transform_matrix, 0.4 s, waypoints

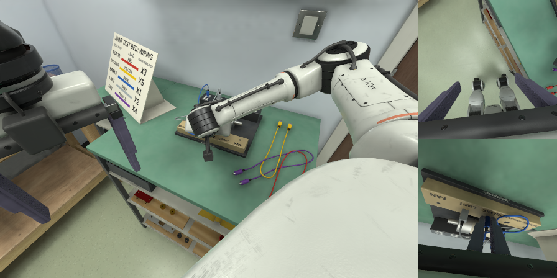R 511 -388 63, 48 -53 -70, 74 67 0, 13. L 373 -10 245, 0 0 -100, 0 -100 0, 128. Base. Head -40 44. Camera 133 -53 498, 55 -47 -69, -65 -76 0
right matrix: -0.467 0.740 0.484 0.511 0.518 0.673 -0.528 -0.388 -0.716 0.004 -0.698 0.063; gripper: 0.013
left matrix: 1.000 0.000 0.000 0.373 0.000 -1.000 0.000 -0.010 0.000 0.000 -1.000 0.245; gripper: 0.128
base: 0.000 0.000 0.000
head: -0.702 0.766

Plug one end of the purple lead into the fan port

right matrix: -0.473 0.740 0.479 0.506 0.522 0.673 -0.524 -0.382 -0.710 0.003 -0.704 0.071; gripper: 0.028
